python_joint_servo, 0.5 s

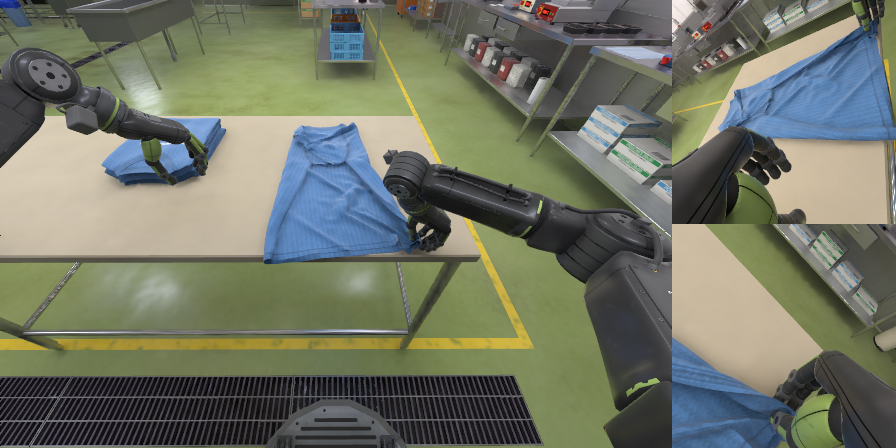R joints 75 33 -79 97 57 -116 136, 494 -192 829, -2 14 -99, 20 -97 -14, 0, tips 17 43 122, 23 58 126, 4 58 125, -13 51 121, -28 53 109. L joints 85 59 -65 82 102 -77 -28, 539 312 984, 0 0 -100, -63 77 0, 41, tips 15 -19 124, 21 -75 125, 4 -75 125, -12 -75 122, -28 -78 109. Torso joints 333. Base. Head 0 47. Camera 103 1 1301, 68 0 -73, 0 -100 0
right.servo_j([1.306, 0.569, -1.383, 1.696, 1.003, -2.016, 2.372])
right.gripper.move(0.000)
right.move_thumb(0.017, 0.043, 0.122)
right.move_index(0.023, 0.058, 0.126)
right.move_middle(0.004, 0.058, 0.125)
right.move_ring(-0.013, 0.051, 0.121)
right.move_little(-0.028, 0.053, 0.109)
left.servo_j([1.482, 1.032, -1.138, 1.430, 1.778, -1.350, -0.496])
left.gripper.move(0.041)
left.move_thumb(0.015, -0.019, 0.124)
left.move_index(0.021, -0.075, 0.125)
left.move_middle(0.004, -0.075, 0.125)
left.move_ring(-0.012, -0.075, 0.122)
left.move_little(-0.028, -0.078, 0.109)
torso.move(0.333)
base.move(0.000, 0.000, 0.000)
head.move(-0.001, 0.821)

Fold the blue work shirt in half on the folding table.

right.servo_j([1.354, 0.550, -1.456, 1.755, 1.130, -2.012, 2.565])
right.move_thumb(0.019, 0.068, 0.109)
right.move_index(0.019, 0.040, 0.118)
right.move_middle(0.004, 0.049, 0.121)
left.servo_j([1.481, 1.032, -1.138, 1.430, 1.778, -1.348, -0.496])
left.move_little(-0.027, -0.077, 0.109)
